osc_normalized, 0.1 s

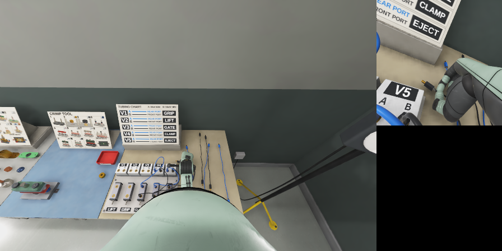R 515 39 23, 4 16 -99, 97 -22 0, 0, tips 23 46 128, 26 60 129, 8 52 83, -13 49 73. Base. Head 0 49. Camera 108 0 903, 66 0 -75, 0 -100 0

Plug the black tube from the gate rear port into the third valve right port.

[-0.001, 0.006, 0.084, 0.000, 0.000, 0.000, 1.00, 0.000, 0.000, 0.000, 0.000, 0.000, 0.000, 0.000, -0.001, -0.008, 0.000, 0.000, 0.000, 0.000, 0.000, 0.000, 0.000, 0.000]
